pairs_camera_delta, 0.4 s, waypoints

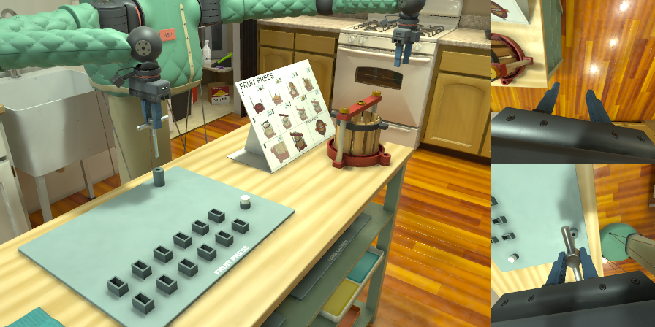R -252 -111 1129, 0 89 45, -81 -27 53, 25. L 571 -372 1517, 0 89 45, 73 -31 60, 50. Base. Camera 615, 0 -89 -45

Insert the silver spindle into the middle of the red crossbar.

R: position x=+59 y=-84 z=-19 rotation rx=+0.1 ry=-14.4 rz=-7.2 grip=-25 | L: position x=+0 y=+0 z=+0 rotation rx=+0.0 ry=-0.2 rz=+0.2 | base forward=+0 left=+0 turn_left=+0.0
